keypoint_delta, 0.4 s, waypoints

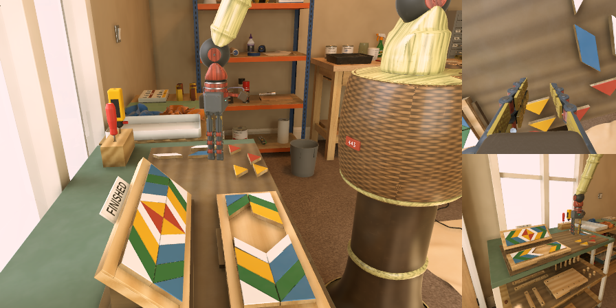R -44 367 966, 0 100 -1, 18 1 98, 43. Base. Camera 445, 0 37 93, 100 1 0

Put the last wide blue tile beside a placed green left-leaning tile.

R456510605513501501485500503 B500500500
